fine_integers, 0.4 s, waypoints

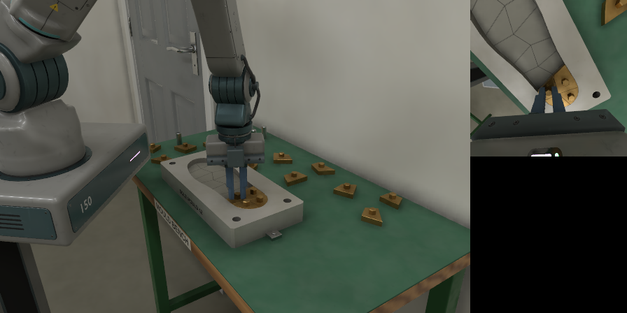R 390 121 837, 0 0 -100, 98 20 0, 12. Base. Camera 531 -580 1231, -18 90 -40, 98 18 -4
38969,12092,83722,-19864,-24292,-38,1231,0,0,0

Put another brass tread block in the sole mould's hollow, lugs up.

39000,12006,83613,-19908,-24347,31,2730,-1,0,-2
